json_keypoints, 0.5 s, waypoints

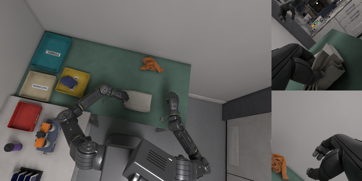R 476 -185 251, 69 14 -71, 70 9 71, 26, tips 13 20 104, 18 59 105, 4 59 105, -11 59 102, -23 61 92. L 446 92 69, 0 -41 -91, 0 91 -41, 4, tips 14 -34 103, 18 -51 106, 4 -49 105, -10 -45 102, -24 -45 92. Base. Camera 156 92 1213, 31 -6 -95, 15 -98 11
{"right": {"points": [392.8, -202.0, 336.1, 459.8, -187.4, 235.0, 492.2, -183.4, 267.6], "thumb": [12.7, 20.2, 104.1], "index": [17.6, 59.0, 104.9], "middle": [3.8, 59.1, 105.0], "ring": [-10.8, 59.0, 102.4], "little": [-23.1, 60.8, 91.9]}, "left": {"points": [446.2, 141.1, 178.1, 446.0, 102.6, 63.8, 446.0, 81.2, 73.5], "thumb": [13.7, -34.2, 103.3], "index": [17.6, -51.5, 105.8], "middle": [3.8, -49.2, 104.8], "ring": [-10.3, -45.5, 102.4], "little": [-23.6, -45.3, 91.8]}, "base": [0.0, 0.0, 0.000]}

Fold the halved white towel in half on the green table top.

{"right": {"points": [392.8, -202.0, 336.1, 459.9, -187.4, 235.0, 492.3, -183.4, 267.5], "thumb": [12.6, 20.3, 104.1], "index": [17.6, 58.9, 104.9], "middle": [3.8, 58.3, 105.3], "ring": [-10.0, 58.3, 102.3], "little": [-23.1, 60.9, 91.9]}, "left": {"points": [451.5, 106.4, 228.7, 449.8, 71.6, 113.4, 450.5, 53.0, 120.8], "thumb": [15.4, -55.7, 92.9], "index": [16.7, -34.3, 99.8], "middle": [3.8, -41.2, 101.8], "ring": [-10.3, -43.4, 102.4], "little": [-23.6, -44.3, 91.8]}, "base": [-0.1, 0.1, 0.000]}
